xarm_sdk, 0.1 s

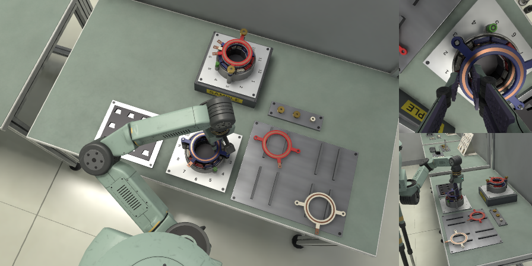R 577 20 116, 0 0 -100, -71 70 0, 21. Base. Camera 246 -37 1193, 30 11 -95, 33 -94 0
arm.set_servo_cartesian([576.8, 20.1, 115.8, -179.8, -0.1, -134.8])
arm.set_gripper_position(147)
base.move(0.0, 0.0, 0.0)

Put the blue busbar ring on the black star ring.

arm.set_servo_cartesian([577.0, 19.6, 103.3, -179.8, -0.1, -134.8])
arm.set_gripper_position(70)
base.move(0.1, -0.1, 0.0)
